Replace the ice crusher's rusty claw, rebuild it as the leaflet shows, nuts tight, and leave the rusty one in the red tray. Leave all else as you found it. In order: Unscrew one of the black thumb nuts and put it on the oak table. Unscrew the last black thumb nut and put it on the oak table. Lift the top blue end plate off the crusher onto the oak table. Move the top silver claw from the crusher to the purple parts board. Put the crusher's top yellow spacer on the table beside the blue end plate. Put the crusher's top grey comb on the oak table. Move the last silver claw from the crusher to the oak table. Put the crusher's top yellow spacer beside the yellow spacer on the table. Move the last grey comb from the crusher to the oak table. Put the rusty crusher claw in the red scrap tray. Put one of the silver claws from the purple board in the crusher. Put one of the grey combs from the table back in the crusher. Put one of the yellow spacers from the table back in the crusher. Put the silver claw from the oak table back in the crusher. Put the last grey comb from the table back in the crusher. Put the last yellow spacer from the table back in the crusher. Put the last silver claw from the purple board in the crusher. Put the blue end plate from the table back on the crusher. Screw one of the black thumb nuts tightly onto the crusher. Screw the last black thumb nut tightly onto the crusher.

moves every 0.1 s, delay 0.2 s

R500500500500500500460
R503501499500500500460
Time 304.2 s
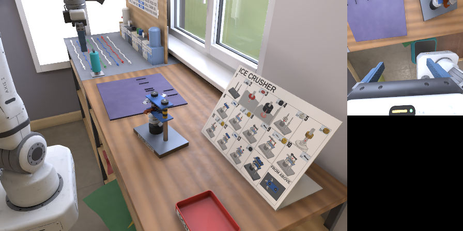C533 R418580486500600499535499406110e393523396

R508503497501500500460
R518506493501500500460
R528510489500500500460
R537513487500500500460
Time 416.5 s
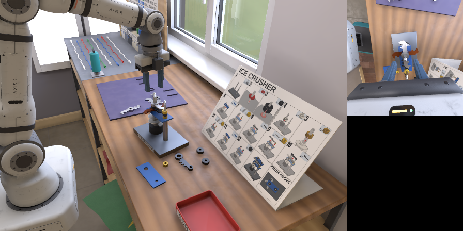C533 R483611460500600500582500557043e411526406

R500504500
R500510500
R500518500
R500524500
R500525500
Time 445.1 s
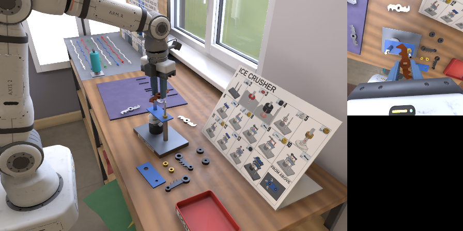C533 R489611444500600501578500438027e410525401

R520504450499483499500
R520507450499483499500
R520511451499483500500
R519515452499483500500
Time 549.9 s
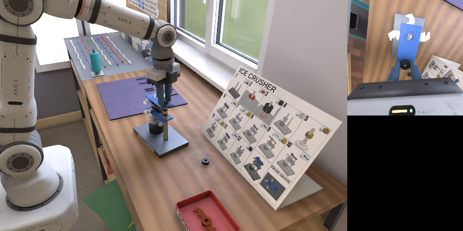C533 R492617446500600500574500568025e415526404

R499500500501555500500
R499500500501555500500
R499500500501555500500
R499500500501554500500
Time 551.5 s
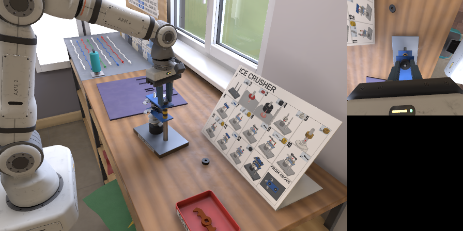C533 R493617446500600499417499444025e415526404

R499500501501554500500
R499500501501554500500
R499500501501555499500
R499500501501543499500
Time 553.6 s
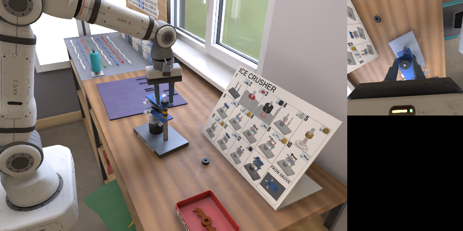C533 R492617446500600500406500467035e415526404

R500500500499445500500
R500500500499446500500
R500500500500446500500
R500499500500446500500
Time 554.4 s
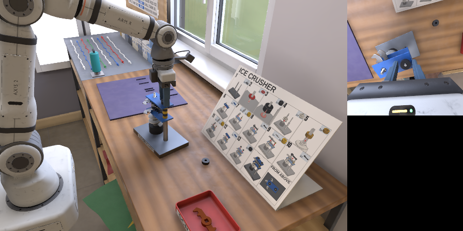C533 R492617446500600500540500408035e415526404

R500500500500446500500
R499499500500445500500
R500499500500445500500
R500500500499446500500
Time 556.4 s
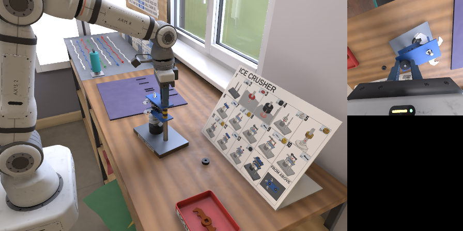C533 R492617446500600500477500597025e415526404

R500499501501543500500
R500500500501553500500
R500500500501555500500
R500500500501555500500
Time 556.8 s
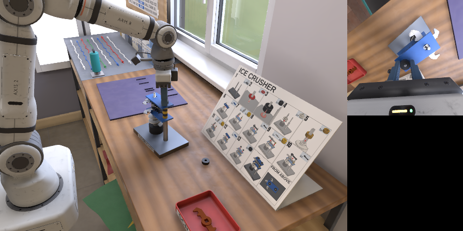C533 R492617446500600500510500599025e415526404

R500500500501554500500
R500500500501554500500
R500500500501555500500
R499500500501555500500
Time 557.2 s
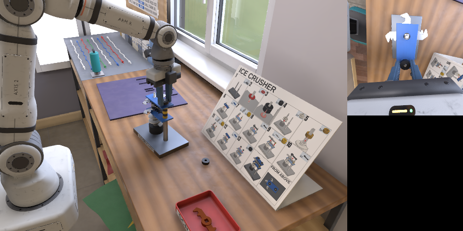C533 R492617446500600499580501560025e415526404

R499499500501555499500
R499499500501554500500
R499499500501554500500
R499500500501555500500
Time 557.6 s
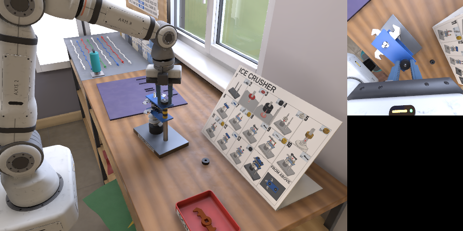C533 R492617446500600500598500482025e415526404

R499500500501555500500
R499500500501554500500
R499500500501554500500
R499500500501555500500
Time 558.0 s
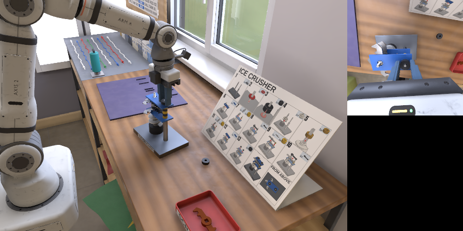C533 R493617446500600500554500416025e415526404

R499500500501555500500
R499500500501554500500
R499499501501554500500
R499499501502555500500
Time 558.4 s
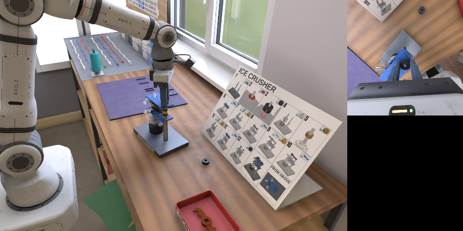C533 R493617446500600499475499403025e415526404

R499499501502555500500
R499499501501554500500
R499500501501554500500
R499500501501555499500
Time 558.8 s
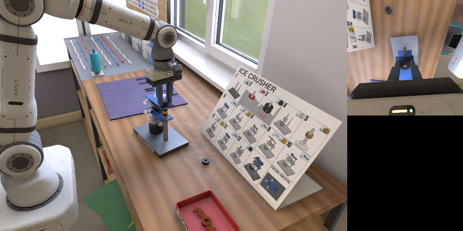C533 R493617446500600499412499453025e415526404

R499500501501555499500
R499500501501554499500
R499500501501550499500
R500499501501532500500
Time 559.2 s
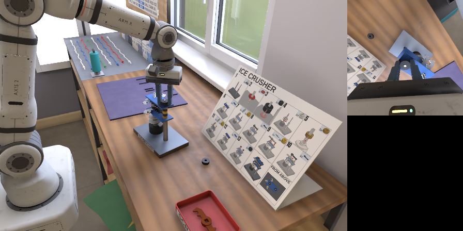C533 R492617446499600499405500533025e415526404

hold
hold
hold
R500499501500500500514
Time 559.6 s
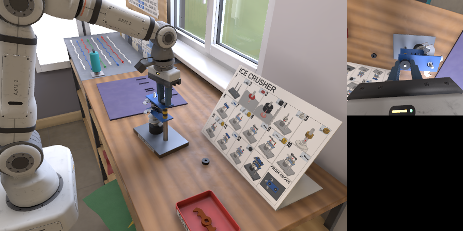C533 R492618446500600500432500573025e415526404

R500499501500500500510
hold
hold
hold
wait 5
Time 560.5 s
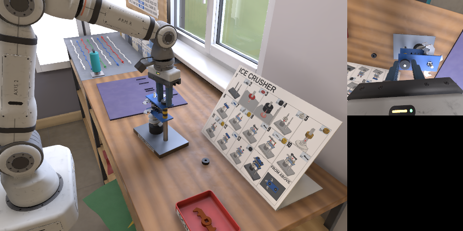C533 R492617446500600499432500573035e415526404

R499500500500488500500
R499500500500466500500
R500500500500451500500
R500500500500446500500
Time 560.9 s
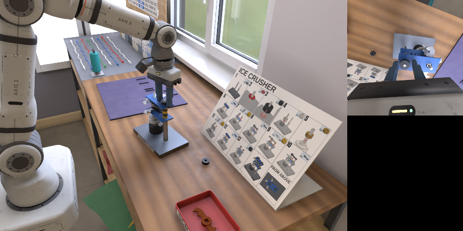C533 R492617446500600500422500563035e415526404

R500500500500445500500
R500500500500445500500
R500500499500446500500
R500500499500446499500
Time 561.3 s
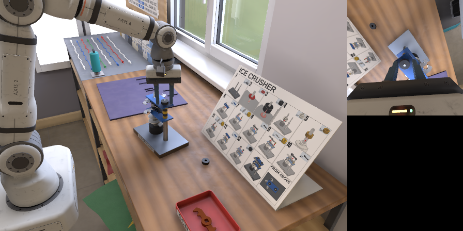C533 R492617446500600500401500486035e415526404

R500500500500446499500
R500500500499446500500
R500500500499445500500
R500499500500445500500
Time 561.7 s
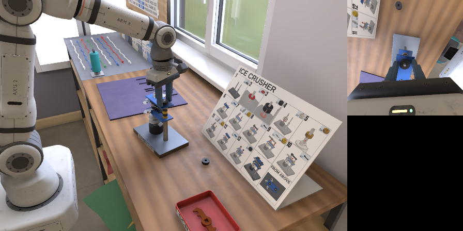C533 R492617446500600500442500419035e415526404

R500499500500446500500
R500500500499446500500
R500500500499445500500
R500500500500445500500
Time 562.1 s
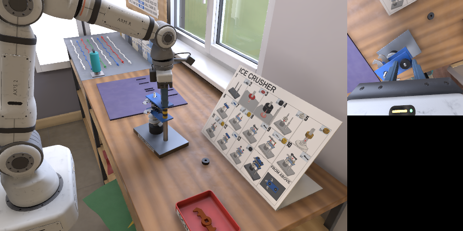C533 R492617446500600500520500402035e415526404

R500500500500446499500
R500500500499446499500
R500499500499445500500
R500500500500445500500
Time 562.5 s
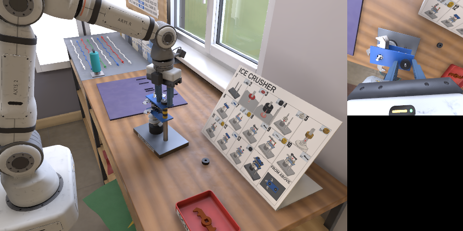C533 R492617446500600500586500448035e415526404

R500500500500446500500
R500500500499446500500
R500500500499446499500
R500500500500446500500
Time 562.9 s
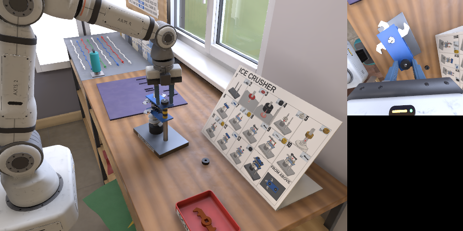C533 R492617446500600500596500528035e415526404

R499499500500445500500
R500500500500445500500
R500500500500446499500
R500500500500446499500
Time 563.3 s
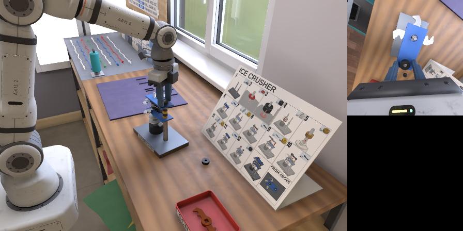C533 R492617446500600500545500589035e415526404

R500500500499457500500
R500500500499479500500
R500499500500495500500
hold
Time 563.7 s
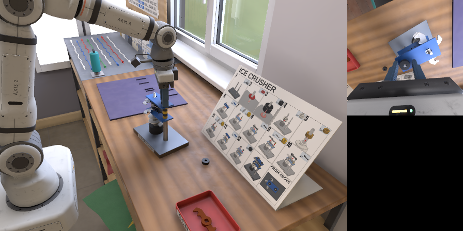C533 R492618446500600500478500598035e415526404

R500500500500501500465
hold
hold
hold
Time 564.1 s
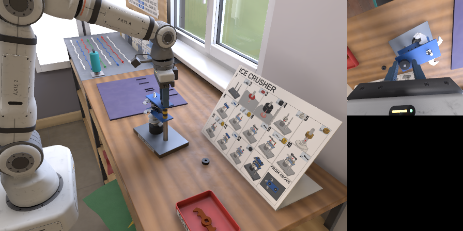C533 R492617446500600500477500597034e415526404

hold
hold
R500499501501512500500
R500500501501533500500
R500500501501548500500
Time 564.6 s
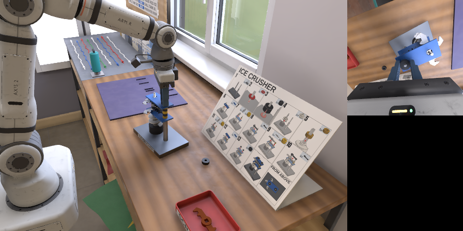C533 R492617446500600499478501597025e415526404

R500500500501553500500
R500500500501553500500
R500500500501553500500
R500500500501554500500
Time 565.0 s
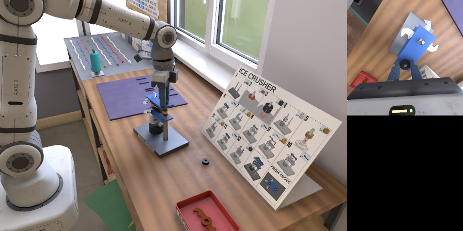C533 R492618446500600499539501592025e415526404

R500500500501554499500
R499500500501553499500
R499500500501553499500
R499500500501554500500
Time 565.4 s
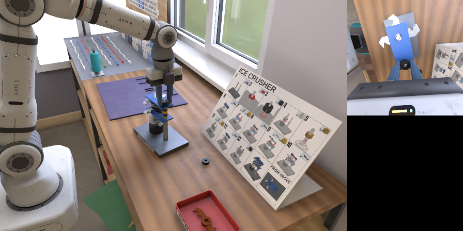C533 R492618446499600499593501536025e415526404

R499500500501554500500
R499500500501553500500
R499499500501553500500
R499499500501554500500
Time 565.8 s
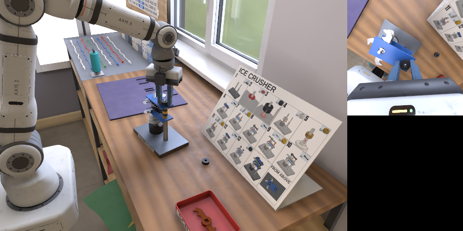C533 R492618446500600499590500457025e415526404

R499500500501554500500
R499500500501554500500
R499500500501555500500
R499500501501543500500
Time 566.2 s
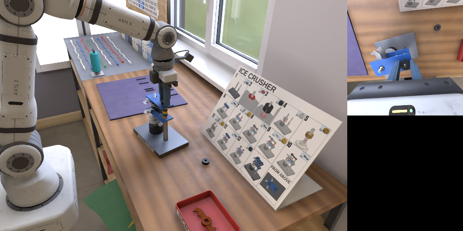C533 R493618446500600500533500406025e415526404

R500499500500522500500
R500499500
hold
hold
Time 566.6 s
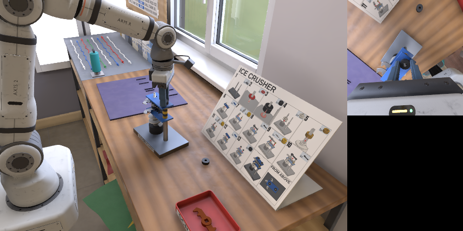C533 R492618446500600500476500403026e415526404

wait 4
R500498500500501500514
R500498500500501500513
hold
hold
hold
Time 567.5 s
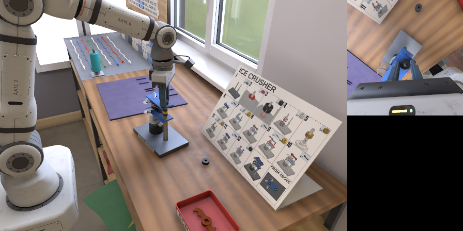C533 R492617446500600500475500403031e415526404

hold
R500497500
R500491500
R502484498500498500503
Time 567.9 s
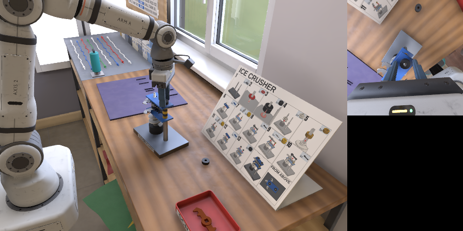C533 R492617446500600500475500403039e415526404

R505479495500496500500
R511482491500492500500
R518492487500487500500
R522502484500483500500
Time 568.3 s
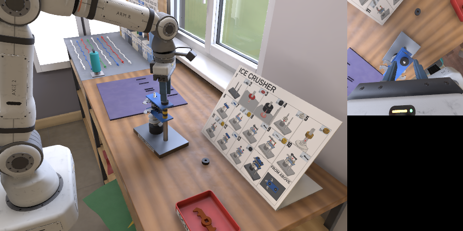C533 R494610445500600500479500402042e414526403

R523507483500482500500
R522509483499482500500
R521511484499482500500
R520514485500482500500
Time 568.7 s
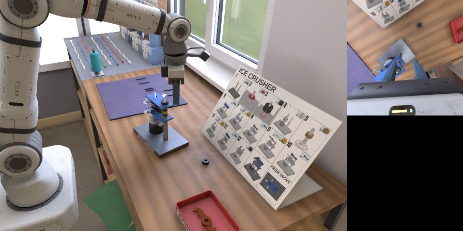C533 R503611438500600500504500400042e419527403

R518517486500482499500
R517519487500482499500
R515521488500482500500
R514522489499482500500
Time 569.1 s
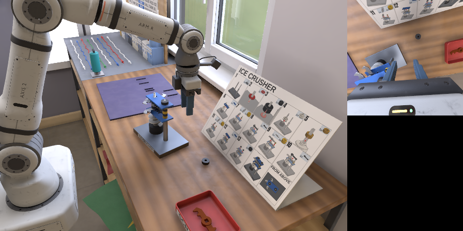C533 R512618431500600500531500405042e426530403

R513523491499482499500
R512524492500483499500
R511525491500483500500
R511526491500482500500
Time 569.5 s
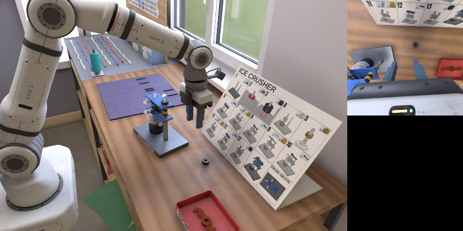C533 R518628427500600500556500417042e433533403

R511526492500482500500
R511525492500482500500
R511525492499482499500
R510525492499482499500
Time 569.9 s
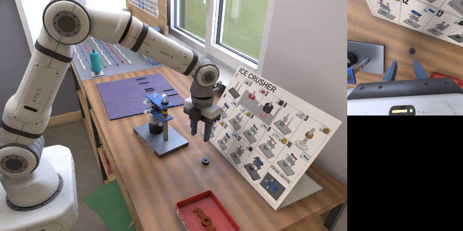C533 R523639423499600500576501435042e441536403

R509525493500482500500
R507523494500487500500
R504519497500494500500
R501512499
